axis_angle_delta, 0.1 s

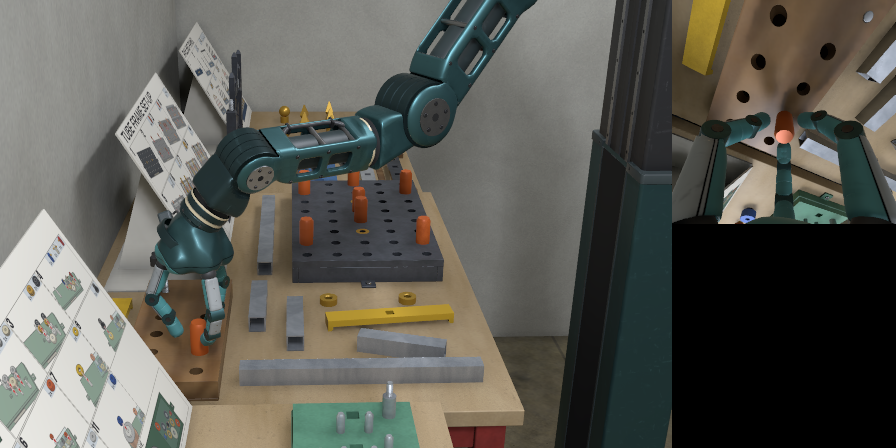R 562 255 29, 1 0 -100, -100 -1 -1, 38, tips 0 -28 153, 24 14 153, -23 14 152. Base. Camera 425 1305 599, -4 -93 -37, -100 4 1

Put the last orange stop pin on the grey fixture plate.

position: 0.0 0.0 -0.1; gripper: 3.1; thumb: 0.0 0.6 0.0; index: -0.6 -0.4 0.0; middle: 0.4 -0.3 0.1
base: 0.0 0.0 0.0
